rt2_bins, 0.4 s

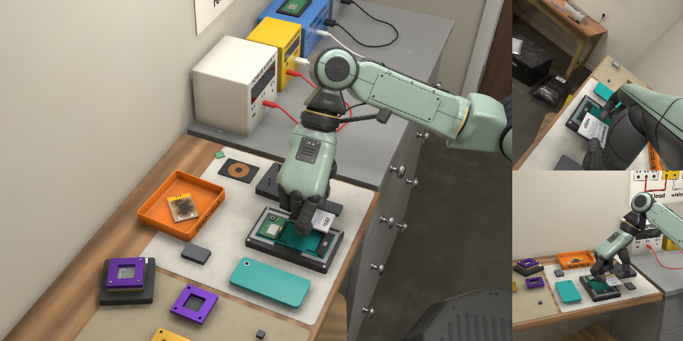R 537 139 31, -2 -1 -100, 25 97 -1, 23, tips 22 27 129, 23 84 131, 8 55 75, -13 52 68. Base. Camera 495 897 835, 13 -73 -68, -98 -18 0

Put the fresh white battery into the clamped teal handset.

0 138 150 123 128 130 125 238 128 128 128 128 128 128 128 128 128 128 128 128 128 128 128
